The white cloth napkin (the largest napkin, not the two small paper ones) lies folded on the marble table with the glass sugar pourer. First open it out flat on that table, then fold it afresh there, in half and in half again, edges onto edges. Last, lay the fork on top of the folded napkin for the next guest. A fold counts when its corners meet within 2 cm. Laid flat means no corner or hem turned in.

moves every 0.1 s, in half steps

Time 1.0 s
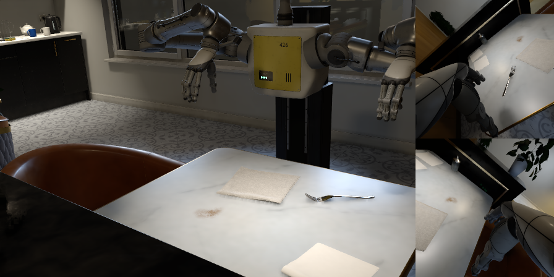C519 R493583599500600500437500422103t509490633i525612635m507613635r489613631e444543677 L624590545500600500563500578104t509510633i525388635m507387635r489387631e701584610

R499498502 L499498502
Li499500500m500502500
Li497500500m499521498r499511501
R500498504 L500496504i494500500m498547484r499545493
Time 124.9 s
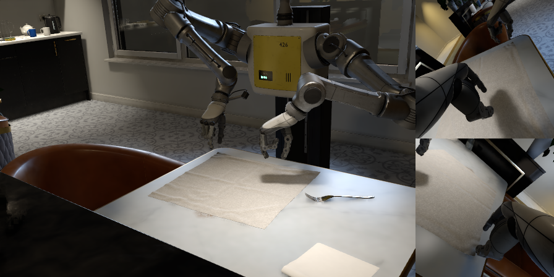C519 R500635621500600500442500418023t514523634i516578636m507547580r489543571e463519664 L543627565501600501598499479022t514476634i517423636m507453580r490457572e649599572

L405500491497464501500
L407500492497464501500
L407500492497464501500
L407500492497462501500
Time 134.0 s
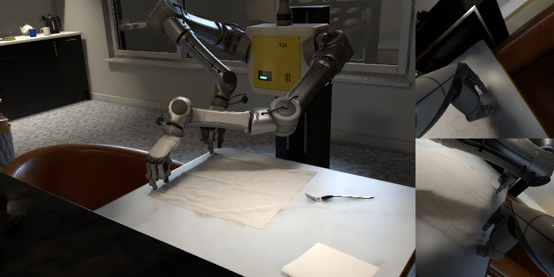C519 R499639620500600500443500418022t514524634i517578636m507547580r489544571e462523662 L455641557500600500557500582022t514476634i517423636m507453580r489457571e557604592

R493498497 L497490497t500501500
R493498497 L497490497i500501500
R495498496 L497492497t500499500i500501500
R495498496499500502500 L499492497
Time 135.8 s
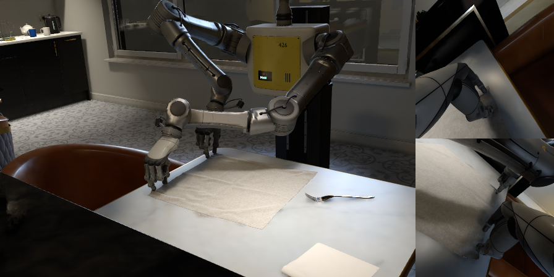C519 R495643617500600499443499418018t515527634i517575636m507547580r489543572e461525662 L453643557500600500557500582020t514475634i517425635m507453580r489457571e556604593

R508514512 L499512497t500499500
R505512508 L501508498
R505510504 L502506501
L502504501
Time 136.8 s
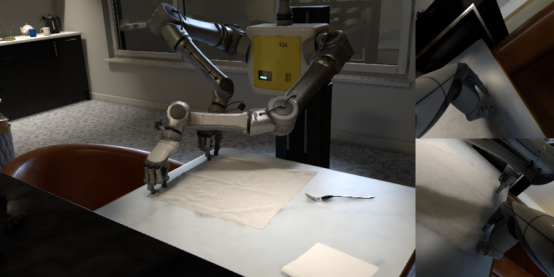C519 R496645618500600499443499418016t515528634i517573636m507547580r489543572e461528661 L453645557500600500557501582018t515474634i516425635m507453580r489457571e555604594

R496504494i500494500 L507504509i500504500
R494504493t501504500i500494500 L508504512500500500500t501496500i500504500
R494504493i500494500 L508506512i500504500
R494504493t500503500i500494500 L507506509t500497500i500505500
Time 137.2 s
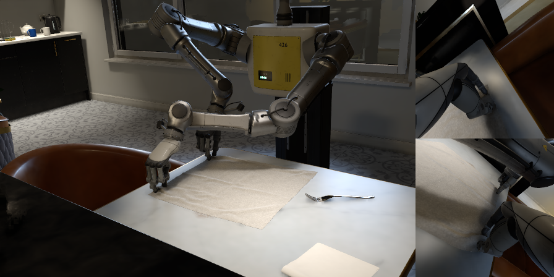C519 R495645616500600499443499418008t516532634i517566636m507547580r489543572e460528662 L454645558499600499557501582012t516468634i516427636m507453580r489457571e557606594

R496504494t500503500i500494500 L508506507t500498501i500505500
R496504494t501503500i501494500 L508506507t500497501i500506500
R498504495t501504500i501494500 L508506507t501497500i501507499
R497504497t501504500i501494500 L506506507t501496500i501508499
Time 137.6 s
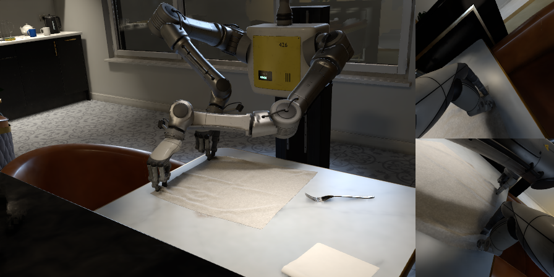C519 R494645615499600499443499418000t516536634i518558636m507547580r489543572e460528662 L455645559499600499557501582005t516464634i516432636m507453580r489457571e558607593

Rt501504500i501494499 L504506506t501496500
R500504500t501504500i501495498 Li501505500
Ri501496499 Lt500497500i500504500
Rt500504500i500497499 Lt500496500i500504500
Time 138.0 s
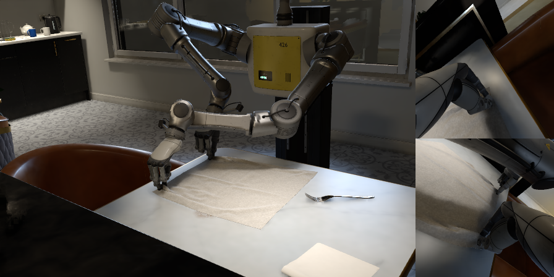C519 R494645615500600499443499418000t517539634i518555635m507547580r489543572e460528662 L455645560499600499557501582000t517461634i517438636m507453580r489457571e558607593

Rt501505500 L502506501t501495500i501505500
Rt500502500i500499500 Lt501495500i501505500
Rt501508497i501492497m500500499r500500498 L502506501t501494500i501505500
Rt502515495i503485495m500500496r500500497 Lt501493499i500505499
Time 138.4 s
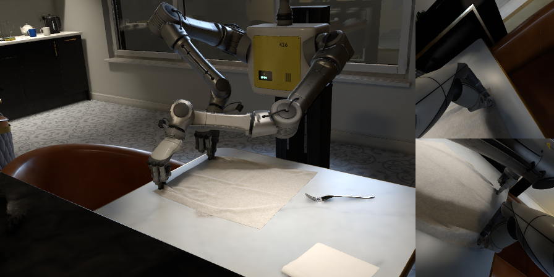C519 R494645615500600499443499418000t517539634i518554635m507547580r489543571e460528662 L455644560499600500557501582000t517459636i518442636m507453580r489457571e558607593

Rt502519493i503482492r500500497 Lt502491499i501506498
Rt502518494m500500497r500500497 Lt501492498
Rt502518494m500500497r500500497 Lt501490497i501508498m500500497r500500498
Rt501517494m500500497r500500497 Lr500500497
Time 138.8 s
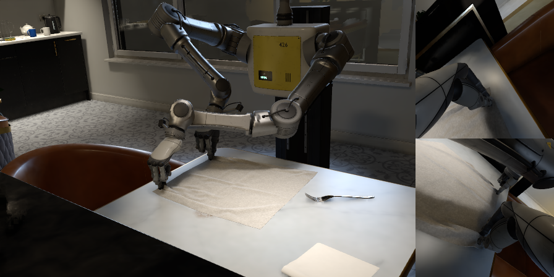C519 R494645615500600499443499418000t517541634i521554635m507547575r489543567e460528662 L455644560500600500557500582000t517459636i518443636m507453579r489457570e558607593

Rt502517494m500500497r500500497 L502506501t502485495i502514496m500500496r500500497
R500500500t502517494m500500497r500501497 L502504501t503478492i504519492m500500497r500500497
R500494500t502517494m500500497r500501497 L502498501t503477492i504520492m500500497r500500497
R502488501t502517494m500500497r500501497 L502490501t503475491i504521491m500500497r500500497
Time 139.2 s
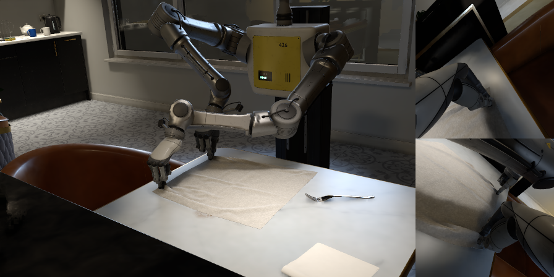C519 R494644615500600499443499418000t517541634i521554635m507547571r489544563e460528662 L455644560500600500557500582000t517459636i518445635m507453574r489457566e558607593

R501480503t502517494m500501497 L503480503t503474491m500500497r500499497
R503472503t502517494r500501498e506476507 L503470503t503474491m500500497r500499497
R503466503t502517494m500501498r500502499 L503464503t503475491m500500497r500499497
R502460501t502517494 L504460501t503476491m500500497
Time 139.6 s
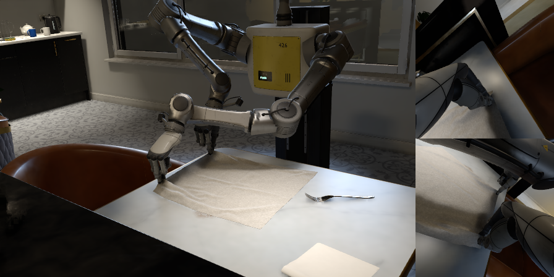C519 R494639615499600499443499418000t517541634i521554635m507548568r489546560e461523664 L456638560499600499557501582000t517458636i518443636m507453570r489455562e558606592

R501462498t502517494 L501462503t503476491m500499497r500499498
R501470498t502517494 L501470503t503476491e496482494
R502482501t502517494 L501480503t503476491r500498499e498486495
Rt502517494 Lt503476491
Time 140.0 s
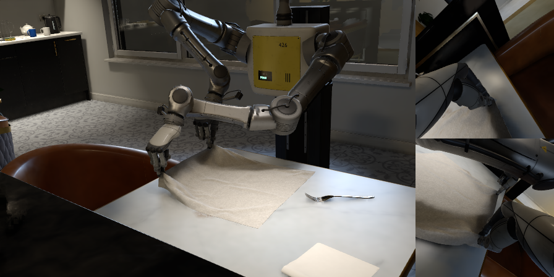C519 R494633615499600499443499418000t517541634i521554635m507548567r489547560e462517666 L456633560499600500557501582000t517458636i518443636m507452568r489454560e557603591

Rt502517494 Lt503476491
Rt502517494 Lt503476491
Rt502517494 Lt503476491
Rt502517494 Lt503476491
Rt502517494 Lt503476491
Rt502517494 Lt503476491
R502496501t502517494 L502496501t503476491
R502484501t502517494 L504486501t503476491
R503470499t502517494 L504470500t503476491
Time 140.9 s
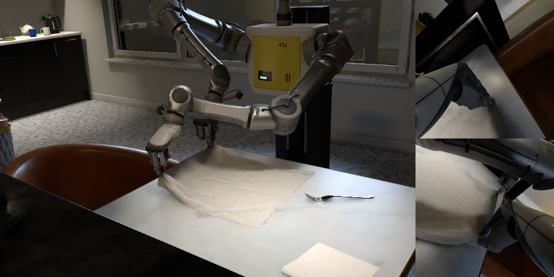C519 R494633615500600499443499418000t517541634i521554635m507548567r489547560e462516667 L456633560500600500557501582000t517458636i518443636m507452568r489453560e557602591

R504450500t502517494 L506448500t503476491
R507434498t502517494 L507434498t503476491
R509426499t502517494e511444532 L507426498t503476491
R507426498t502517494e512446535 L507424498t503476491
